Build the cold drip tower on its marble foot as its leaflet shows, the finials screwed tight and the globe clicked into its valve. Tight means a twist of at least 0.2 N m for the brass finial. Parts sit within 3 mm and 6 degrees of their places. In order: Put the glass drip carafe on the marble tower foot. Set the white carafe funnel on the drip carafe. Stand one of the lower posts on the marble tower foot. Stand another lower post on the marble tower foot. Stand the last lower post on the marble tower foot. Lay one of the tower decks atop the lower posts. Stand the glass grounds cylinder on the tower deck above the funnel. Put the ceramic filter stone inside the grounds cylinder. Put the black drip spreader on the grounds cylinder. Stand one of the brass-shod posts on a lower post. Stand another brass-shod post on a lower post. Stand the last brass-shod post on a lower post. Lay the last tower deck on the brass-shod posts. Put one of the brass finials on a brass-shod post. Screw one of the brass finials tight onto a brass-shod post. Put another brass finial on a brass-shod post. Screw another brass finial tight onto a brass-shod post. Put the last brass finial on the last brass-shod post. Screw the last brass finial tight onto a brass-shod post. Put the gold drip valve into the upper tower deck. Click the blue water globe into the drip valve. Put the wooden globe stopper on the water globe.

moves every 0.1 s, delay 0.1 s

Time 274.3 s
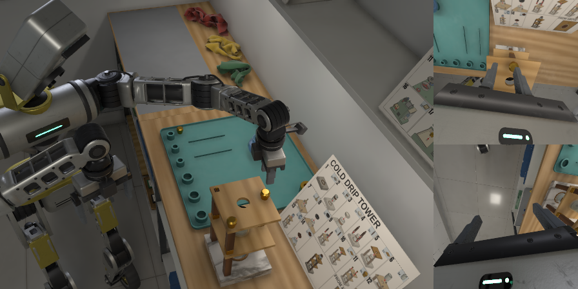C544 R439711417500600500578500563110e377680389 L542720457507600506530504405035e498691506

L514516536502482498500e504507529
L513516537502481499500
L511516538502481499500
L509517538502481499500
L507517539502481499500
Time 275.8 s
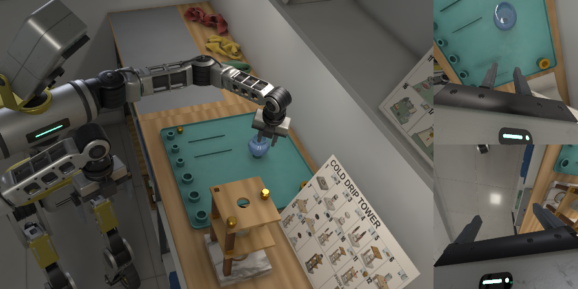C544 R439711417500600500578500563110e377680389 L545748519496597523597509478035e493702552

L484518538503482500500
L483518538503481500500
L481518537503481500500
L478517536503481501500
L476516534503482501500
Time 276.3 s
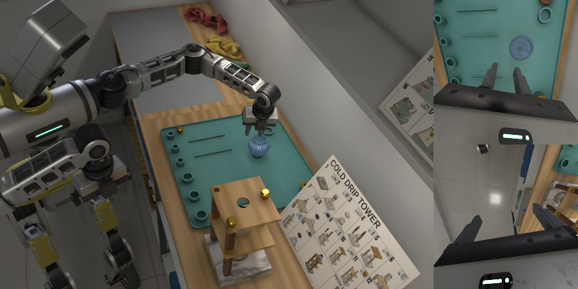C544 R439711417500600500578500563110e377680389 L535758539487596526599509514035e484700567

L475516533504482501500e481494522
L473516532504481501500e481497520
L471515530503481501500e481495518
L470514529503482501500
L468514528504482502500
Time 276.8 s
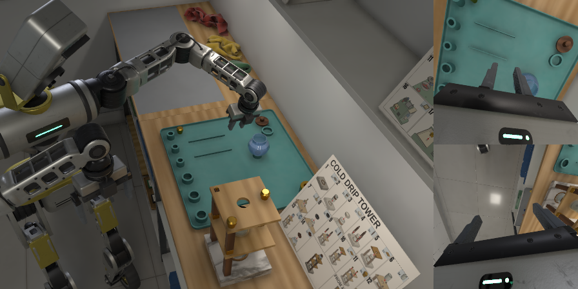C544 R439711417500600500578500563110e377680389 L520766557477594526588509547035e473696577

L467513526504481502500
L466512524503481501500
L465512523503482501500
L464511521504482502500e478494512
L463510518504481503500e479497511
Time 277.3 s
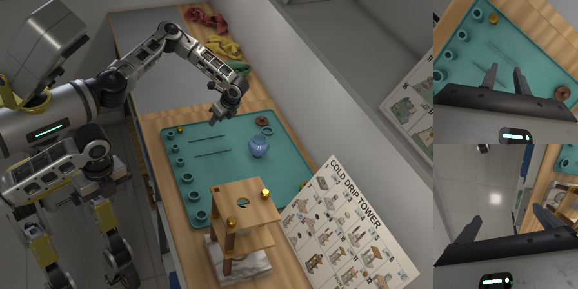C544 R439712417500600500578500563110e377680389 L502773570466591523566506575035e462692585

L462510516504481502500
L461509514504482502500
L461508512503482503500
L462508510503482503500
L463509508504483502500
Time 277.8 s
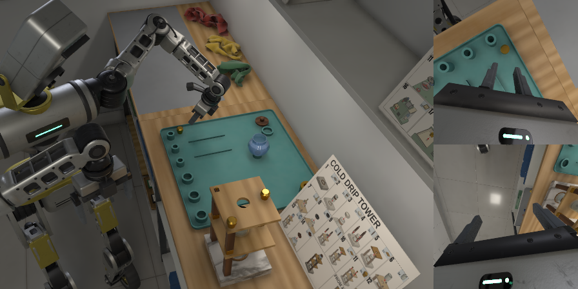C544 R439711417500600500578500563110e377680389 L479779578454588514533502594035e450688589

L471512505503487502500
L481514503502491502500
L492509501501495501500
L498503500
hold
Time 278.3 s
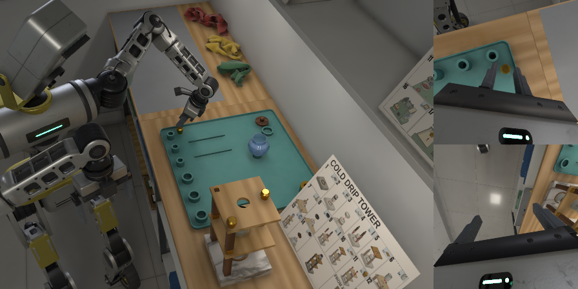C544 R439711417500600500578500563110e377680389 L471783579451586511521500598035e447688590

hold
L501508502e500505501
L502515503
L502518502
L501518501
L500515500500501499500
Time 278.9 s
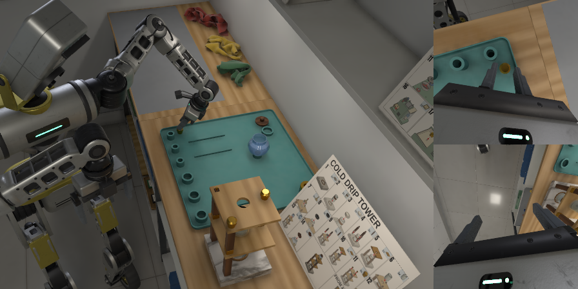C544 R439711417500600500578500563110e377680389 L472790580451586511521500598035e451692589

L500510500
L500505500
hold
hold
L500500500500499500485
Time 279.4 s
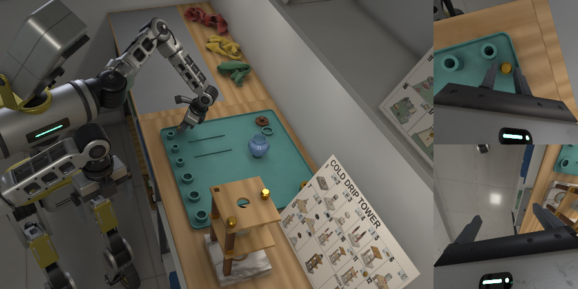C544 R439711417500600500578500563110e377680389 L472793580452587511522500598035e452693589

hold
hold
hold
L500498500
L500490500500501500494
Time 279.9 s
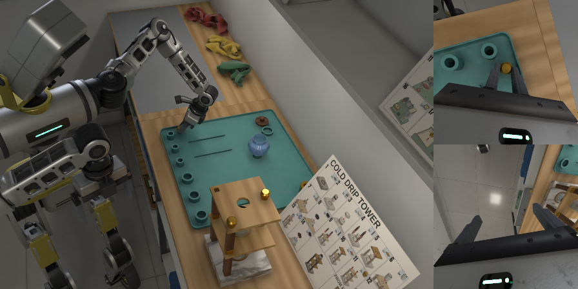C544 R439711417500600500578500563110e377680389 L472793580451587511521500598025e452693589

L500480500
L500472500e483489504
L500470500
L499481500
L499493500
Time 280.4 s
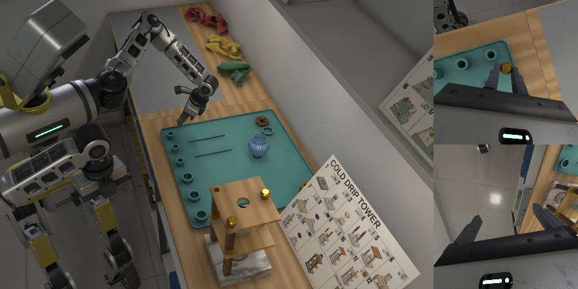C544 R439711417500600500578500563110e377680389 L472781580452587511522500598025e445687591

hold
hold
L503494489500498500500
L506488477500496500500
L509482464500495500500
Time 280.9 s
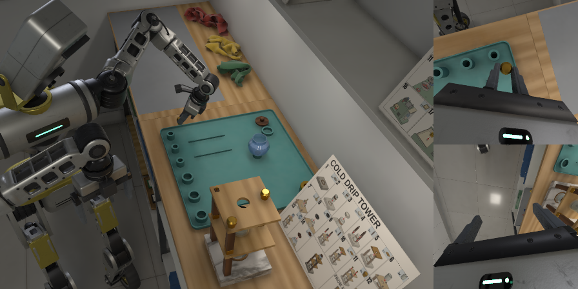C544 R439711417500600500578500563110e377680389 L473778575451587510519500598025e446687590

L512478455500493500500
L513476451499492501500e515505496
L513476450499492501500e516508496
L513476450500492500500e518508495
L513475450500492500500
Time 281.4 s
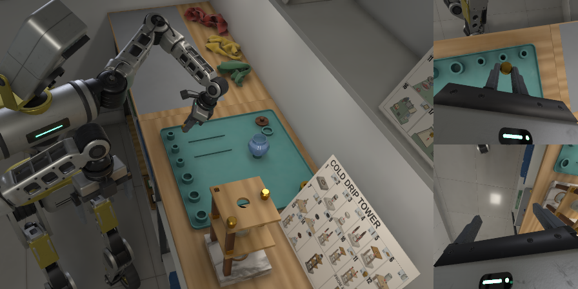C544 R439711417500600500578500563110e377680389 L481764546451587502504500600025e454689588

L514476450499492500500
L514476450499492500500
L513476450500492501500
L513476450500492501500
L514476450500492500500
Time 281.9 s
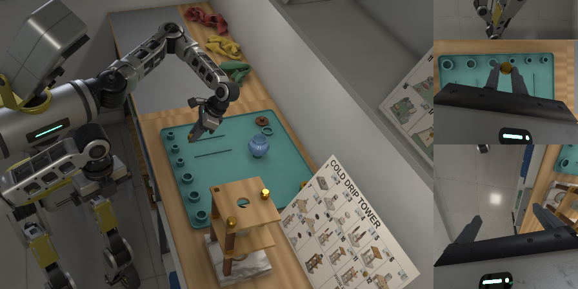C544 R439711417500600500578500563110e377680389 L488751519450587495489500599025e470694580

L514476450499492500500
L513476450499491500500
L513476451500491500500
L514476451500492500500
L514476450500492500500
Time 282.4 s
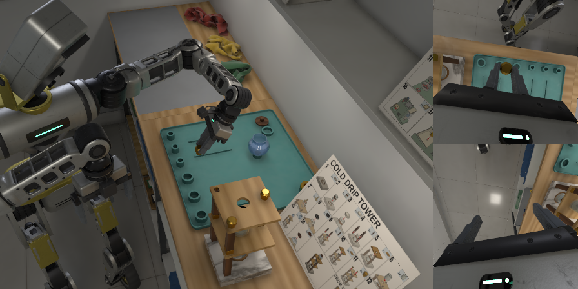C544 R439711417500600500578500563110e377680389 L495737492451586487474500597025e486700564

L514476450500492500500
L514476450499492499500e523502458
L513476450499492499500e519498457
L513476450500492500500e517496455
L514477450500492500500e512495453
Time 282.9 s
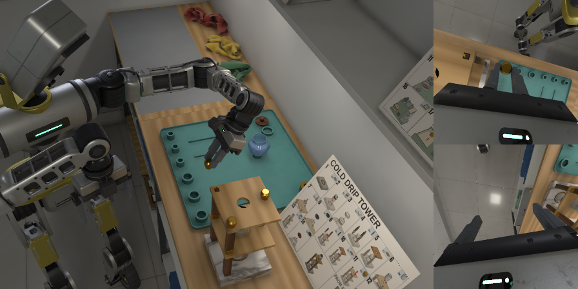C544 R439712417500600500578500563110e377680389 L502724464454586480460499592025e498701539

L514480453499492499500e509491454
L510494465499494499500
L506507480500496500500
L503509492
hold
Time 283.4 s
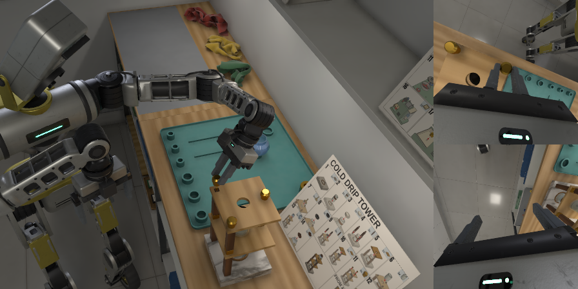C544 R439711417500600500578500563110e377680389 L506723451456587477453500588025e500700525

L500501500
hold
hold
L500502500499500500500
L500504500
L500505500
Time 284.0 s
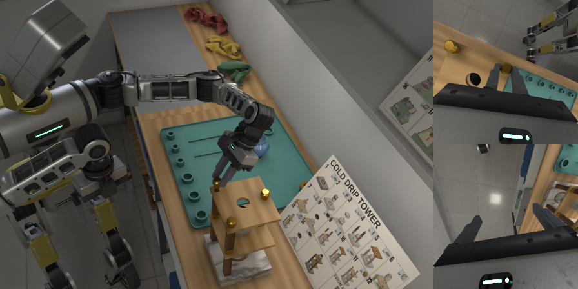C544 R439711417500600500578500563110e377681389 L506724451456586476453501588025e500700525

L500505501
L500505501
L500504500
L500504500
L500504500
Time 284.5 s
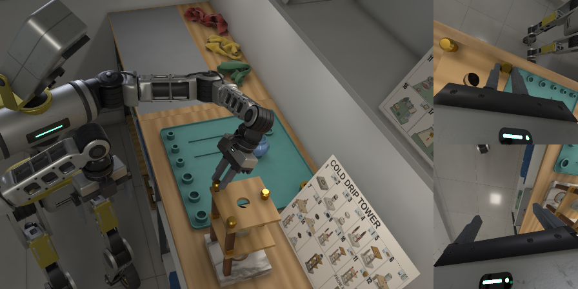C544 R439711417500600500578500563110e377681389 L506727451456586476453501588025e500701526

L500504500
L500504500
L500505499
hold
hold
L501500500500500500500
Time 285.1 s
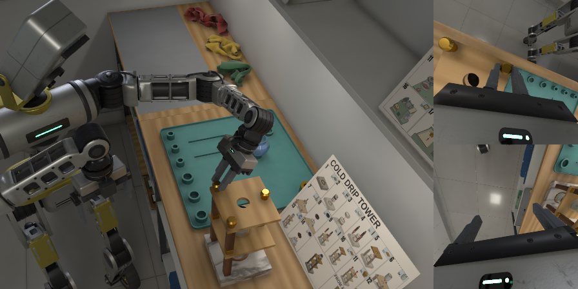C544 R439711417500600500578500563110e377681389 L506727451456586475453501588025e500702526

hold
hold
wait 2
L500501500500500500514
L500501500500500500509
hold
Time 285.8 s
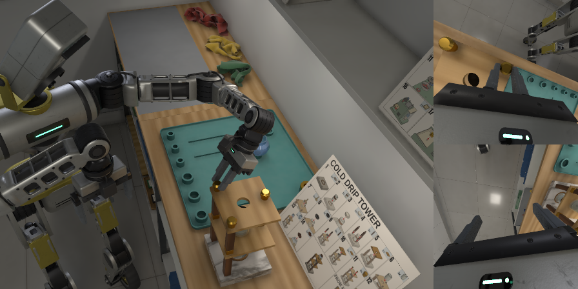C544 R439711417500600500578500563110e377681389 L506727451455586475453501588039e500702526

hold
L499501500501500498500
L499503500503500495500
L500504500505500491500
L500503500506500488500
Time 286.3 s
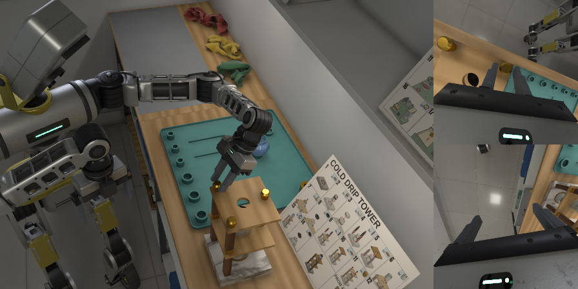C544 R439711417500600500578500563110e377680389 L506728451460589478453501588034e500701526

L499501500507500486500
L499500500508500486500
L500500500508500486500
L500500499508500485500
L500500500508500486500
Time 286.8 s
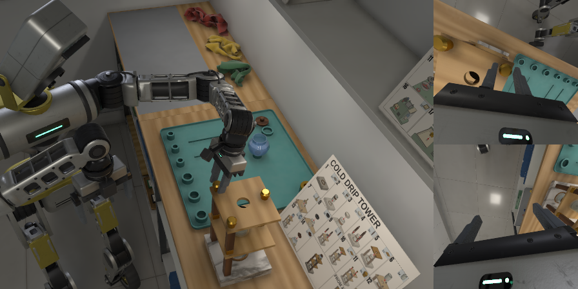C544 R439711417500600500578500563110e377681389 L506729451485598491453501588034e500698522

L500500500507500488500
L500500500505490492500
L500500500502472497500
L500500500500460499500e500498499
L500500500500456500500
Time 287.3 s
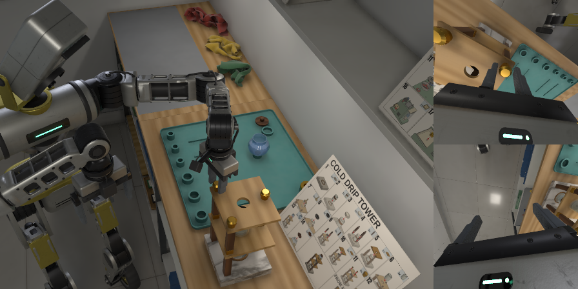C544 R439711417500600500578500563110e377680389 L506729451500600499431501572034e500696520

L500500500500465500500
L500501500500483500500
hold
hold
L500500500500500500466
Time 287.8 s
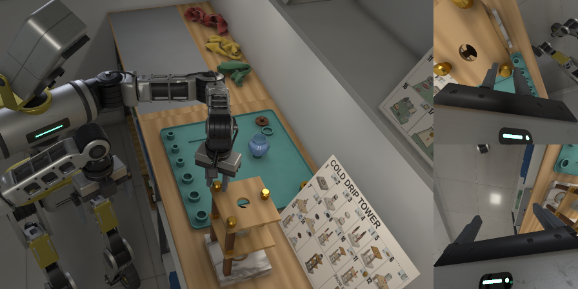C544 R439711417500600500578500563110e377680389 L506729451501600500408501540034e500696520

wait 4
L500502500
L500504500
hold
hold
L500504500500522501500e500500501
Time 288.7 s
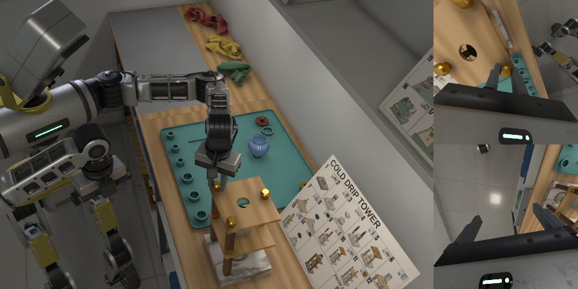C544 R439711417500600500578500563110e377680389 L505729451501600500410501543025e500697520

L500504500500544501500e500499501
L500504500500552500500e500500502
L500504500500552500500
L500504500500552500500
L500504500501553500500
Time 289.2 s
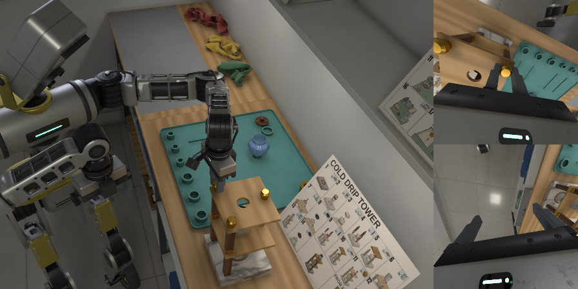C544 R439711417500600500578500563110e377680389 L505729451501600499483501598025e500697520

L500504500501553500500
L501504500500553500500
L501504501500553500500e500500501
L500504501501552500500e500500500
L500504500501552500500
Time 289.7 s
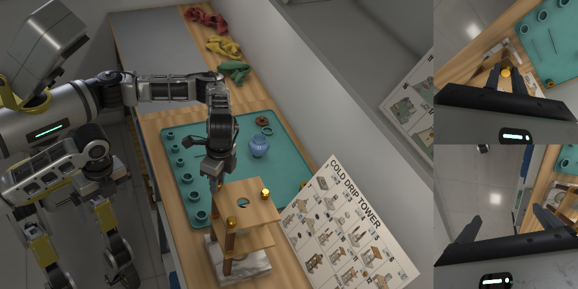C544 R439711417500600500578500563110e377681389 L505729451500600499565501576025e500697520

L500504500501553500500
L500504501500553500500e500500501
L500504501500552500500e500499501
L501505500501552500500
L501505500501553500500
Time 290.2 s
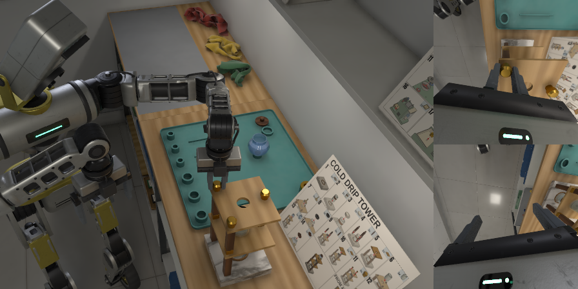C544 R439711417500600500578500563110e377681389 L505729451499600500599501490025e500697519

L500505500501553500500
L500505501500553500500e500495502
L501505501500553500500e500493503
L501505501500552500500e500497502
L501505500500552500500e500501500
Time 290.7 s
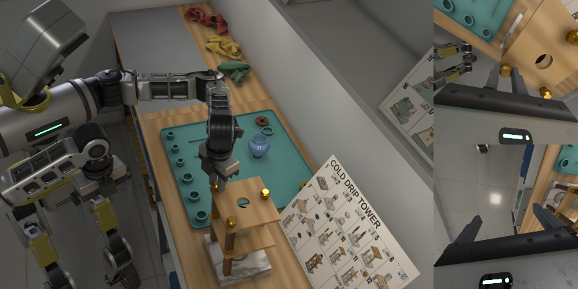C544 R439712417500600500578500563110e377680389 L505729451500600500538500408025e500695520

L501505500500553500500e500502500
L500505500500553500500e500502500
L500505501500552500500e500501501
L501505500500552500500
L501505500500553500500
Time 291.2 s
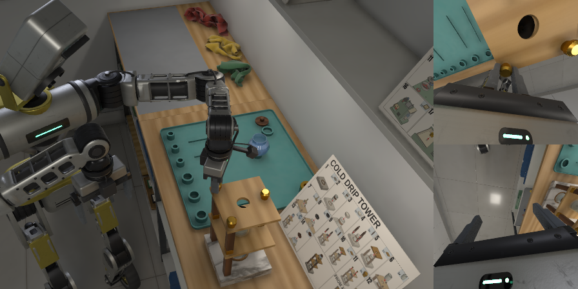C544 R439711417500600500578500563110e377681389 L505729451500600500445500416025e500696520

L501505500500553500500
L501505500500549500500
L500505500500531500500
L500505500500512500500
hold
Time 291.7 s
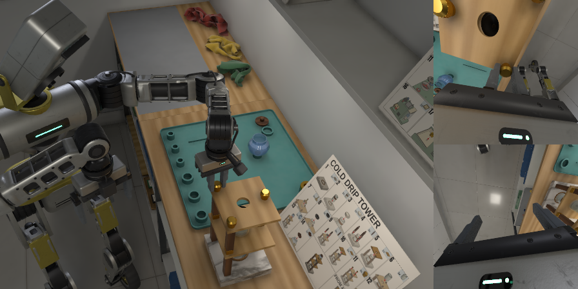C544 R439711417500600500578500563110e377681389 L505729451501600500409501459025e500697519

hold
L501500500
hold
hold
hold
L500501500500500500514
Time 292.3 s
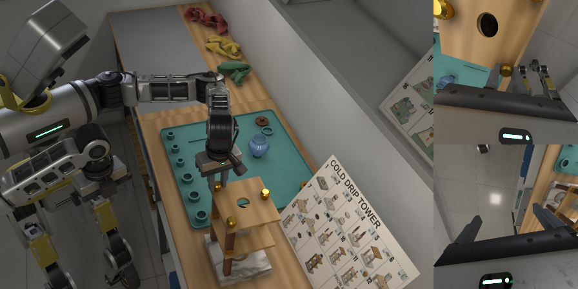C544 R439711417500600500578500563110e377681389 L506729451500600500409500459025e500697519

L500501500500500500509
hold
hold
L500500500500498500500
L500501500500481499500
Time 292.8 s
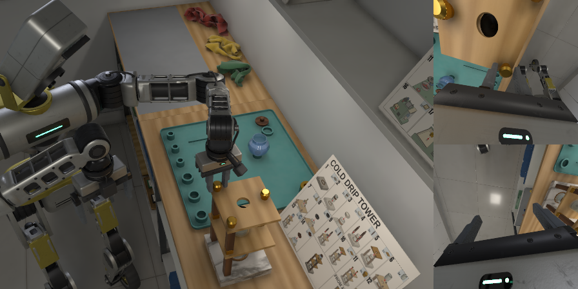C544 R439711417500600500578500563110e377680389 L506730451500600500409500458034e500697519

L500503500500460500500
L500502500500448500500
L500501500500445500500
L499500500500444500500e500498499
L499500500500444500500
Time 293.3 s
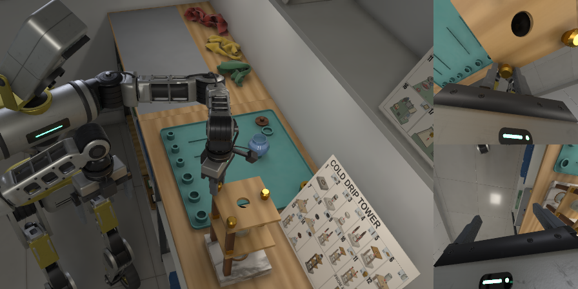C544 R439711417500600500578500563110e377680389 L506730451500600501477501403034e500697519

L500499500500445500500
L500500500500445500500e500498500
L500500500500444500500
L500499500500444500500
L500499501500445501500
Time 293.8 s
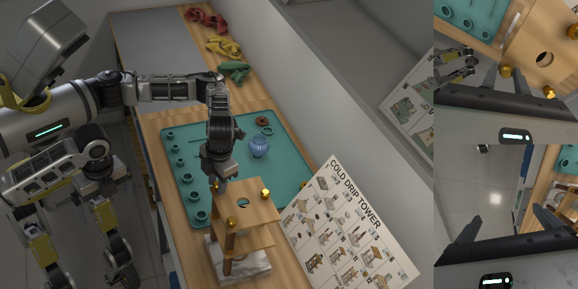C544 R439711417500600500578500563110e377680389 L505730451500600500579500439034e500697519

L500500500500445501500e500498500
L500500500500444500500
L500499500500444500500
L500500500500445500500e500498500
L501500500500445500500
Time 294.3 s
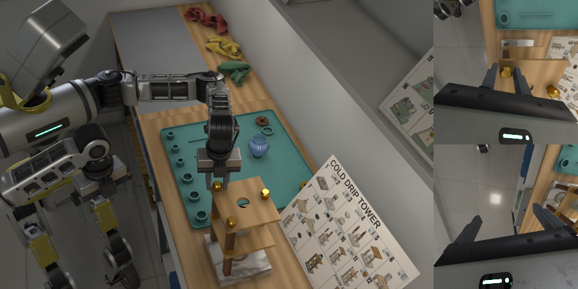C544 R439711417500600500578500563110e377680389 L505730451499600500596501528034e500696520

L500499500500444500500
L500500500500444500500e500499500
L500500500500445500500
L500499500500445500500
L500500500500444500500e499496501
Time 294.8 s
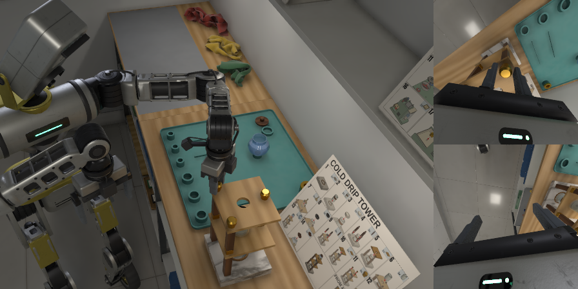C544 R439711417500600500578500563110e377680389 L506729451500600499525501597034e500696520

L500500500500444500500
L500499500500444500500
L500499500500445500500
L500500500500445500500
L500500500499446500500
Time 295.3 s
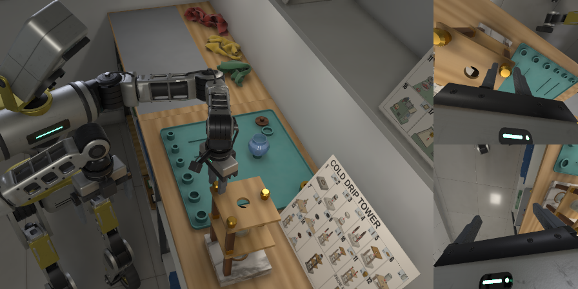C544 R439711417500600500578500563110e377681389 L506729451501600500422501562034e500695520

L500500500499463500500e500496502
L500500500500485500500
hold
hold
L500500500500500500466
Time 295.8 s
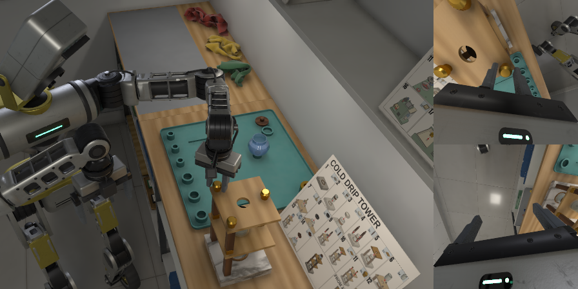C544 R439712417500600500578500563110e377681389 L506729451501600500410501543034e500694520

hold
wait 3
L500501500
L500503500500502500500
L500504500500519500500
L500504500500541500500
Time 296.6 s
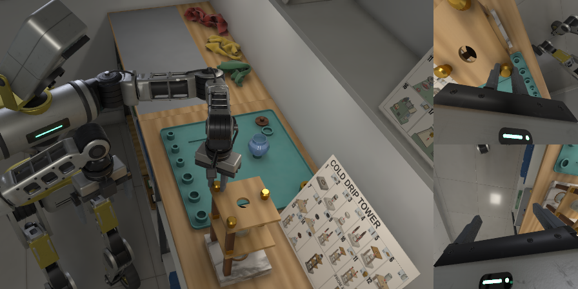C544 R439711417500600500578500563110e377680389 L505729451501600500415501552025e500694520

L500504500500553500500
L500504500500556500500
L500504500500556500500
L500504500500556500500e500500501
L500504500500556500500e500499501
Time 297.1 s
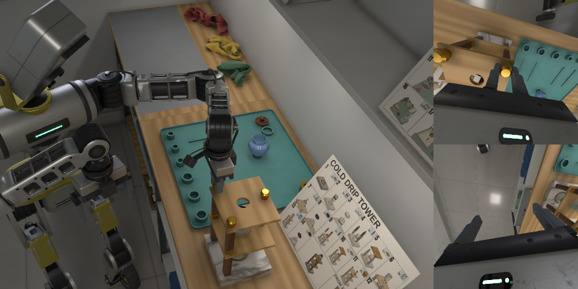C544 R439711417500600500578500563110e377681389 L505729451500600499499501600025e500695520

L500504500500557500500e500501501
L500504500500557500500e500501501
L500504500500556500500
L500504500500556500500
L500504500501556500500
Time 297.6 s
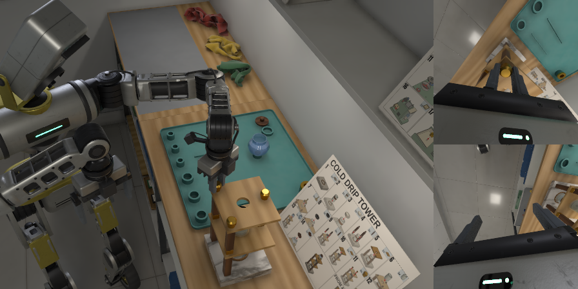C544 R439711417500600500578500563110e377680389 L505729451500600499580501560025e500696520

L500504500501556500500
L500504501500557500500
L500504501500557500500e500500501
L500504501501556500500e500499500
L501504500501556500500e500501499
